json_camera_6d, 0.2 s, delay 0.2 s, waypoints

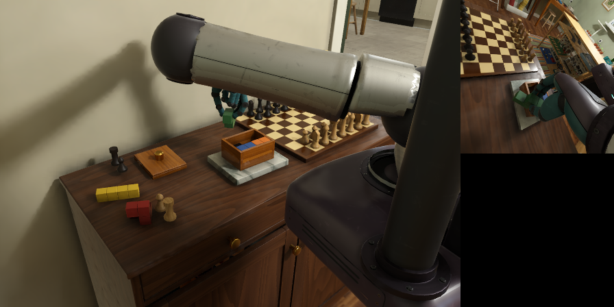R -3 -110 979, 1 86 51, 99 6 -12, 19, tips 15 29 124, 24 63 125, 6 63 126, -10 43 56, -22 41 51. Base. Camera 537, -1 -86 -51
{"arm": {"position": [-0.003, -0.110, 0.979], "rotation": [0.136, -0.510, 0.849, 0.991, 0.065, -0.119], "gripper": 0.019, "thumb": [0.015, 0.029, 0.124], "index": [0.024, 0.063, 0.125], "middle": [0.006, 0.063, 0.126], "ring": [-0.010, 0.043, 0.056], "little": [-0.022, 0.041, 0.051]}, "base": [0.000, 0.000, 0.000]}

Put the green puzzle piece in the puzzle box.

{"arm": {"position": [0.011, -0.098, 0.963], "rotation": [0.457, -0.454, 0.765, 0.890, 0.230, -0.395], "gripper": 0.005, "thumb": [0.016, 0.043, 0.120], "index": [0.023, 0.057, 0.124], "middle": [0.006, 0.055, 0.123], "ring": [-0.010, 0.043, 0.056], "little": [-0.021, 0.041, 0.051]}, "base": [-0.001, 0.000, 0.000]}
